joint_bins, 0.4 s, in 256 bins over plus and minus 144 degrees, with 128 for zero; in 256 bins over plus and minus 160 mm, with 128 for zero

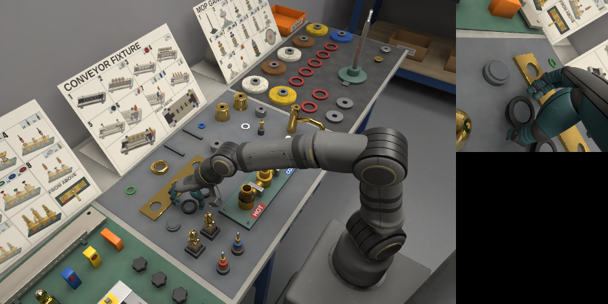R joints -53 8 -36 111 14 26 -13, 489 168 24, 0 0 -100, 93 37 0, 55, tips 13 5 105, 20 73 105, 6 74 106. Torso joints 352. Base. Camera 85 541 779, 41 -56 -72, -81 -59 -1

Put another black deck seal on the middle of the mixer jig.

128 128 128 128 128 128 128 160 128 131 128 128 124 128 128 123 128 128 128 128 128
